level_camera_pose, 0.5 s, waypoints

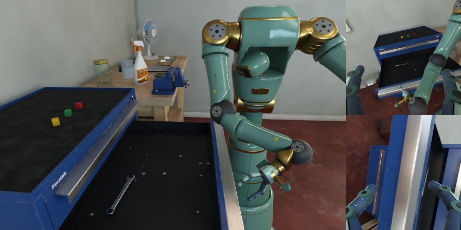R 183 419 433, -81 54 -23, -52 -84 -15, 58, tips 0 -36 96, 0 34 97. L 400 77 440, -96 16 24, 27 23 93, 83, tips 0 50 96, 0 -49 97. Camera 496, -1 41 91, 100 2 0
R546605358419554477448416485058t500500500i500500500 L600519360404516524527523593083t500500500i500500500

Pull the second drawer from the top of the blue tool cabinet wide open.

R554595357430561464445421472060i500502500
